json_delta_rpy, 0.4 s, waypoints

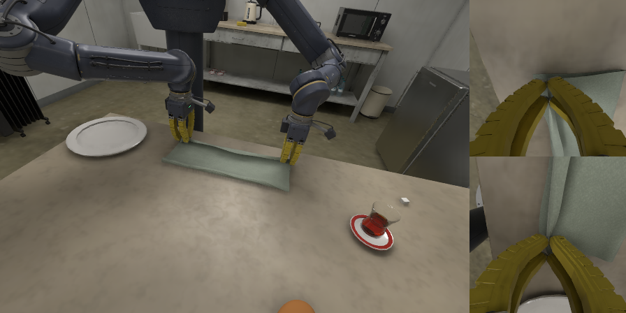R 359 -28 24, -1 0 -100, 91 -42 -1, 0. L 514 302 24, 0 0 -100, 90 -43 0, 0. Camera 1002 -22 453, -76 22 -62, 21 97 9

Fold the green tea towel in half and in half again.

{"right": {"position": {"x": -5.6, "y": 3.3, "z": -12.9}, "rotation": {"roll": 0.0, "pitch": -0.3, "yaw": 0.0}, "grip": 0.36}, "left": {"position": {"x": -7.6, "y": 4.8, "z": -12.5}, "rotation": {"roll": 0.0, "pitch": 0.1, "yaw": 0.5}, "grip": 0.36}}
